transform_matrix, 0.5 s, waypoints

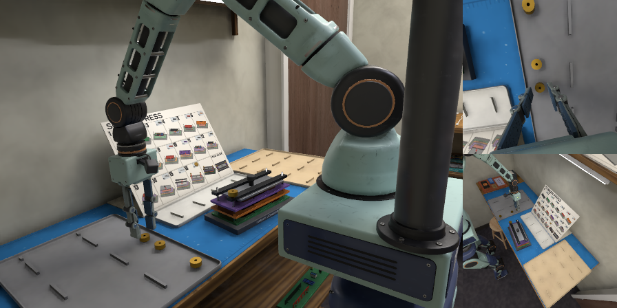R 502 124 49, 0 0 -100, -10 99 0, 38. Base. Camera -140 562 430, 60 -75 -28, -79 -62 -5
matrix: -0.995 -0.105 -0.004 0.502 -0.105 0.995 0.001 0.124 0.004 0.001 -1.000 0.049; gripper: 0.038
base: 0.000 0.000 0.000

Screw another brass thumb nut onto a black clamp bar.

matrix: -0.995 -0.105 -0.003 0.503 -0.105 0.995 0.001 0.125 0.003 0.001 -1.000 0.034
